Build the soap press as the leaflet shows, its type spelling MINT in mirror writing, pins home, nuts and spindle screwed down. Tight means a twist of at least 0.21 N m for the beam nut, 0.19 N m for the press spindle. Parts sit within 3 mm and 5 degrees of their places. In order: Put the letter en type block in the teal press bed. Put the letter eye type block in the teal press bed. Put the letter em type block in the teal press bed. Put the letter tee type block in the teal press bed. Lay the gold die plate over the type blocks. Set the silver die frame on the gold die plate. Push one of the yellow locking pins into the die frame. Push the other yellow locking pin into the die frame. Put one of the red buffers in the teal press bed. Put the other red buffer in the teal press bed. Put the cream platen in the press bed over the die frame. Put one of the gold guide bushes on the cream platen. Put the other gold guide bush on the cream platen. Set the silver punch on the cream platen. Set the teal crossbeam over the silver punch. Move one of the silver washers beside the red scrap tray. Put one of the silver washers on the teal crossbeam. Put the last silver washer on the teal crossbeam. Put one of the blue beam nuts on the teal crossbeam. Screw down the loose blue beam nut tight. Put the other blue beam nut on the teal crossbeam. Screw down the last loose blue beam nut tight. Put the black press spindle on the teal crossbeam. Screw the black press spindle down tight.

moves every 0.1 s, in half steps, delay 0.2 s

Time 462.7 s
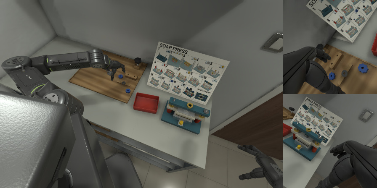C557 R593625261479596519532488594081t513490603i518589604m503590605r489590602l476588586e559610171 L472649383500600500433500426076t513506604i519419605m505416605r492466555l482467550e384602343

L522586540501494499500t500497500i500501500m500502500e539494541
L515612536503500500500t500492500i500503500m500503500r500500498l501500499
L505620528503504500500t500496500i500503500m500504500r499500500l501500500e540486539
L498616518503506500500t500497500i500502500m500503500r499500500e544478541
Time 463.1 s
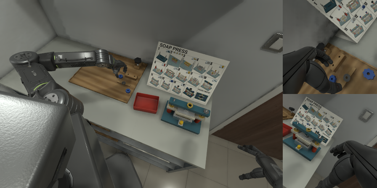C557 R593625261479596519532488594081t513490603i518589604m503590605r489590602l476588586e559610171 L476654388500600499437499422049t512492605i519431605m505430605r492466555l482467550e389600349

L496600510501506499500i500501500r500500501l500500501e540478536
L496580504t500499500i500501500m500501500e539482532
L496562498t500494499i500504499m500504499r500500499l500500499e533488526
L497542497500502500500t500499500i500501500m500501500r500499500l501500500
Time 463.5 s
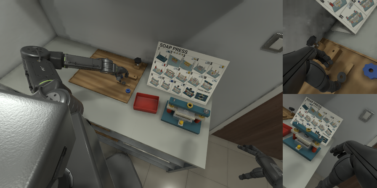C557 R593625261479596519532488594081t513490603i518589604m503590605r489590602l476588586e559610171 L477672393500600500436500423043t513488605i519433605m505432605r491466555l482467550e395598355

Lt500501500m500501500r500500501l500500501
L497512497r500500501l500500501
hold
hold
